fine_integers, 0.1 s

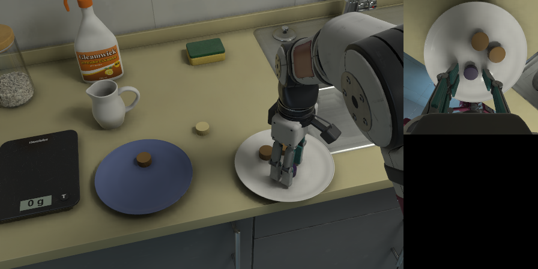R 331 -538 31, 0 0 -100, -77 -64 0, 50. Camera 595 42 739, -11 -70 -70, -98 21 -6
33053,-53844,3079,-28456,13259,51,5031

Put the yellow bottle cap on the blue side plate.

33023,-53896,3339,-28454,13262,35,5023
